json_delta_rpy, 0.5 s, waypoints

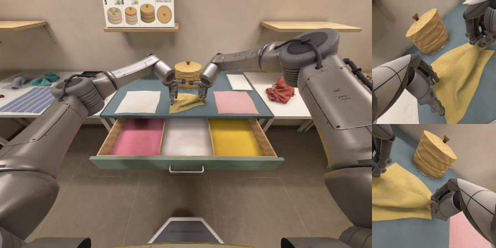R 813 -98 846, 3 0 -100, 100 -5 3, 0, tips 20 55 126, 26 67 137, 7 63 136, -11 62 131. L 804 73 852, -2 1 -100, -100 7 2, 56, tips 9 10 133, 25 -61 135, 6 -62 135, -11 -62 131. Base. Head 0 46. Camera 138 0 1304, 69 0 -72, 0 -100 0

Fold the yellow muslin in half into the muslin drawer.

{"right": {"position": {"x": 0.5, "y": 0.4, "z": 0.1}, "rotation": {"roll": 0.2, "pitch": 0.1, "yaw": -0.6}, "thumb": {"thumb_x": 1.6, "thumb_y": 7.3, "thumb_z": -4.2}, "index": {"index_x": -1.0, "index_y": -5.3, "index_z": -1.4}, "middle": {"middle_x": -0.3, "middle_y": -2.4, "middle_z": -1.0}, "ring": {"ring_x": 0.0, "ring_y": 0.1, "ring_z": 0.0}}, "left": {"position": {"x": 34.9, "y": -0.7, "z": -24.2}, "rotation": {"roll": -0.2, "pitch": -3.2, "yaw": -0.1}, "thumb": {"thumb_x": -0.1, "thumb_y": -0.2, "thumb_z": -0.2}, "index": {"index_x": 0.1, "index_y": 0.4, "index_z": -0.8}}, "base": {"forward": -0.2, "left": 0.0, "turn_left": 0.0}}
